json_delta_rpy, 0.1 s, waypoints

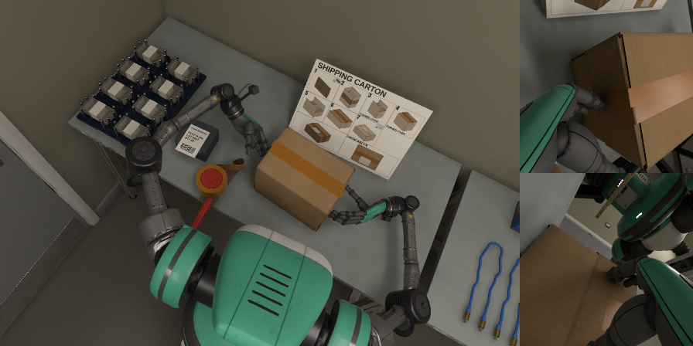R 479 -102 944, 10 100 0, -99 10 7, 96, tips 15 -12 123, 21 106 124, 4 108 125, -13 107 121, -28 104 102. L 494 206 989, -72 -63 -29, -60 35 72, 96, tips 15 13 123, 18 -103 125, 4 -106 125, -12 -107 121, -28 -104 102. Base. Camera -80 20 2122, 41 12 -91, 44 -90 8

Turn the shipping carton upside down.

{"right": {"position": {"x": 1.8, "y": 5.3, "z": 0.0}, "rotation": {"roll": 0.3, "pitch": 0.3, "yaw": -0.3}, "thumb": {"thumb_x": 0.7, "thumb_y": -0.6, "thumb_z": 0.3}, "index": {"index_x": -0.1, "index_y": 0.0, "index_z": 0.0}, "middle": {"middle_x": -0.2, "middle_y": -2.2, "middle_z": 0.8}, "ring": {"ring_x": 0.1, "ring_y": -0.2, "ring_z": 0.1}}, "left": {"position": {"x": -3.6, "y": -9.2, "z": -1.1}, "rotation": {"roll": -0.5, "pitch": 0.4, "yaw": -0.5}, "thumb": {"thumb_x": 0.3, "thumb_y": 0.6, "thumb_z": -0.3}, "index": {"index_x": 2.7, "index_y": -4.7, "index_z": -2.0}, "middle": {"middle_x": 0.1, "middle_y": 0.6, "middle_z": -0.3}, "ring": {"ring_x": 0.1, "ring_y": 0.9, "ring_z": 0.0}, "little": {"little_x": -0.5, "little_y": 0.7, "little_z": 0.1}}, "base": {"forward": -0.3, "left": 0.0, "turn_left": 0.0}}
